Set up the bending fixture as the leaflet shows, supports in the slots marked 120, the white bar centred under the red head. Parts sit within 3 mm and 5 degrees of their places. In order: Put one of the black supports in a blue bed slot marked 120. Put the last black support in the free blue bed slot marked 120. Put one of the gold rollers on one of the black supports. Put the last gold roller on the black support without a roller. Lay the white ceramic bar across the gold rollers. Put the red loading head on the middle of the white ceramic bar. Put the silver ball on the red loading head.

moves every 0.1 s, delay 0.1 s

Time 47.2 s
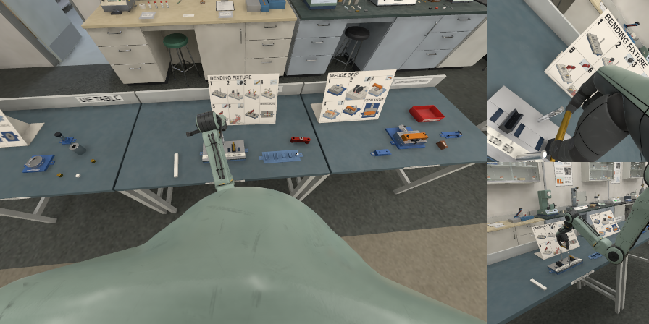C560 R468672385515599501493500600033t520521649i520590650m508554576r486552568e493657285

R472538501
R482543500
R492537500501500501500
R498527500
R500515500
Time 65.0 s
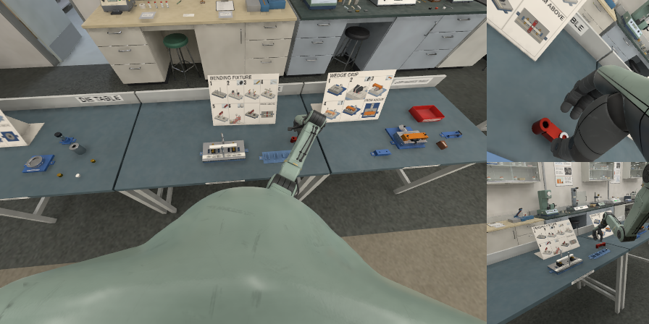C560 R590688405515599499505501600044t520525649i530588650m508588650r487549580e541640302

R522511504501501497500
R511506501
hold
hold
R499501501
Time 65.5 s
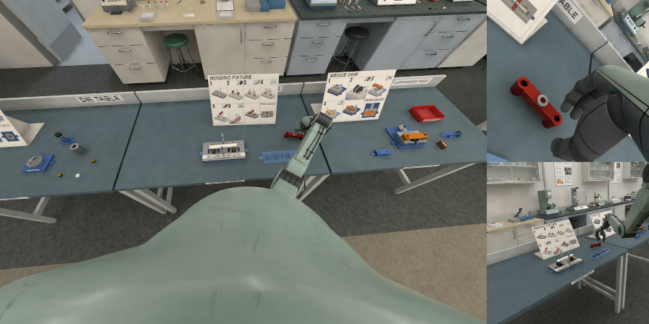C560 R597691406517599499505500600044t520525649i530588650m508588650r487549580e543638304

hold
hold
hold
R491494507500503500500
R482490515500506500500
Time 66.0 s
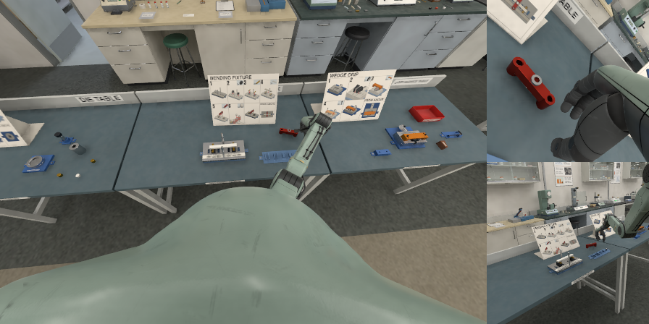C560 R595690407517599499507500600044t520525649i530588650m508588650r487549580e542638304

R472492524500509500500
R466498529499511500500
R472505524499510500500
R482509516500507499500
R491507507
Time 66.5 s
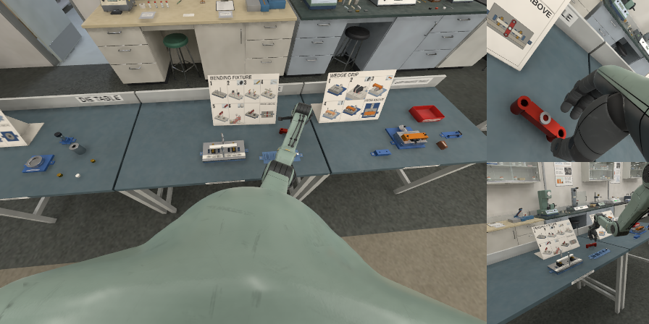C560 R581690419517598495524501597044t520525649i530588650m508588650r487549580e535635312

hold
hold
R496510504501500501500t500502500i500499500m500498500
R493521507t500505500i500496500m500495500
R494524505
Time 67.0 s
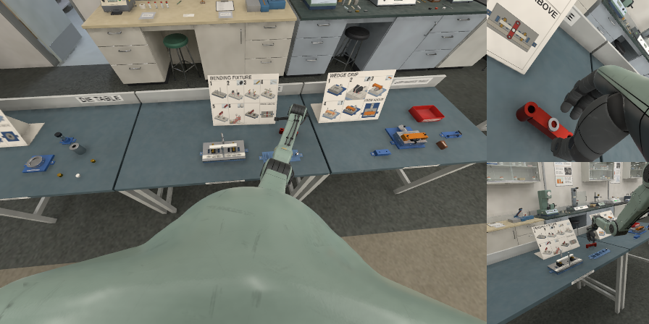C560 R579695421516599496525500597040t520527649i530586650m508585650r487549580e534634314

R498520503t500505500i500496500m500495500
R499512500t500504500i500496500m500495500
Rt500504500i500496500m500495500
Rt499504500i500496500m501495500
Rt499504500i500496500m501495500
